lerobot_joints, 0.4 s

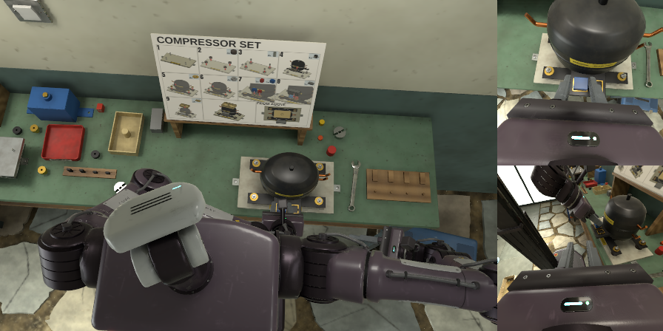R joints 21 110 -97 107 6 67 -157, 175 -368 190, 19 90 -40, 98 -21 0, 24. L joints 41 -9 -113 89 15 -98 -83, 286 -184 103, 67 -1 -74, -2 -100 0, 35. Torso joints 882. Base. Camera -10 -103 1339, 32 2 -95, 5 -100 0
{"right_j1.pos": 21.5, "right_j2.pos": 110.4, "right_j3.pos": -97.1, "right_j4.pos": 107.4, "right_j5.pos": 6.0, "right_j6.pos": 66.6, "right_j7.pos": -157.4, "right_grip.pos": 22, "left_j1.pos": 40.8, "left_j2.pos": -9.3, "left_j3.pos": -112.7, "left_j4.pos": 89.2, "left_j5.pos": 14.6, "left_j6.pos": -97.8, "left_j7.pos": -82.6, "left_grip.pos": 32, "t1.pos": 881.7, "forward.pos": 0.0, "left.pos": 0.0, "turn_left.pos": 0.0}

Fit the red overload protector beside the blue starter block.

{"right_j1.pos": 21.4, "right_j2.pos": 110.4, "right_j3.pos": -97.1, "right_j4.pos": 107.6, "right_j5.pos": 5.9, "right_j6.pos": 66.5, "right_j7.pos": -157.4, "right_grip.pos": 22, "left_j1.pos": 43.6, "left_j2.pos": -5.7, "left_j3.pos": -112.9, "left_j4.pos": 101.0, "left_j5.pos": 14.3, "left_j6.pos": -104.9, "left_j7.pos": -81.5, "left_grip.pos": 32, "t1.pos": 881.6, "forward.pos": 0.0, "left.pos": -0.2, "turn_left.pos": 0.0}
